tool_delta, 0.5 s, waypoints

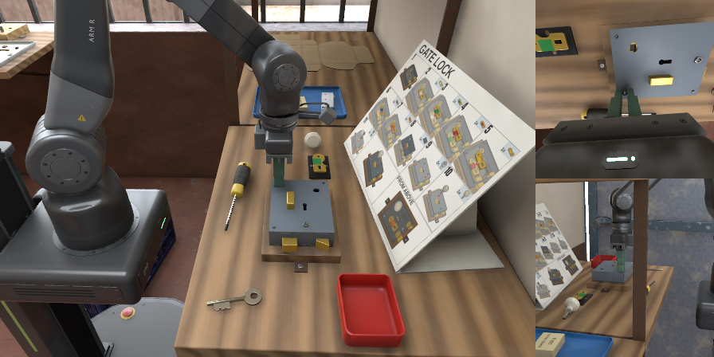R 16 465 622, 0 100 0, -2 0 -100, 9. Camera 537, -1 60 80, 100 1 0

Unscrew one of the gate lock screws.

R500501500500500485515
